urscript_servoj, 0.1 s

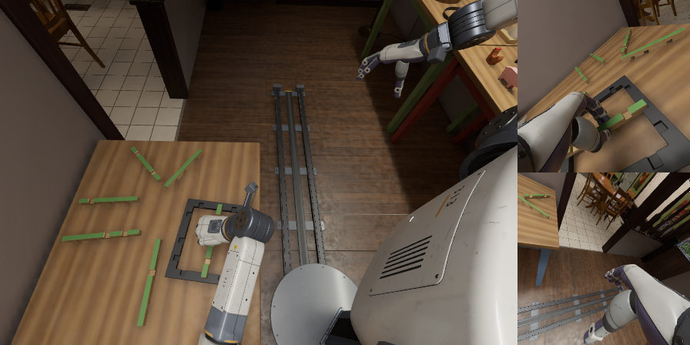R joints 8 144 -53 133 60 6 59, 337 -465 279, 0 0 -100, 100 0 0, 96, tips 15 -12 123, 21 106 124, 4 106 125, -13 107 122, -28 104 102. L joints 24 26 -61 112 -8 -99 91, 463 113 33, 9 -1 -100, -85 -53 -7, 8, tips 16 -37 123, 22 -61 124, 7 -60 124, -10 -43 56, -22 -42 51. Torso joints 744. Base. Camera 242 206 733, 31 -41 -86, -76 -64 3
servoj([0.1331, 2.5198, -0.9219, 2.3132, 1.0529, 0.0973, 1.0355]) # right
rq_move(0) # right
set_thumb([0.015, -0.012, 0.123]) # right
set_index([0.021, 0.106, 0.124]) # right
set_middle([0.004, 0.106, 0.125]) # right
set_ring([-0.013, 0.107, 0.122]) # right
set_little([-0.028, 0.104, 0.102]) # right
servoj([0.4195, 0.4507, -1.0702, 1.9562, -0.1366, -1.7364, 1.5831]) # left
rq_move(234) # left
set_thumb([0.016, -0.037, 0.123]) # left
set_index([0.022, -0.061, 0.124]) # left
set_middle([0.007, -0.060, 0.124]) # left
set_ring([-0.010, -0.043, 0.056]) # left
set_little([-0.022, -0.042, 0.051]) # left
set_torso([0.744])
set_base([0.000, 0.000, 0.0000])

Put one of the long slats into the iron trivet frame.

servoj([0.1298, 2.5197, -0.9158, 2.3130, 1.0547, 0.0940, 1.0376]) # right
servoj([0.4139, 0.4581, -1.0771, 1.9500, -0.1537, -1.7172, 1.5902]) # left
rq_move(255) # left
set_thumb([0.018, -0.058, 0.114]) # left
set_index([0.021, -0.048, 0.120]) # left
set_middle([0.005, -0.050, 0.120]) # left
set_ring([-0.010, -0.044, 0.056]) # left
set_little([-0.021, -0.042, 0.051]) # left
set_base([0.000, 0.000, 0.0004])
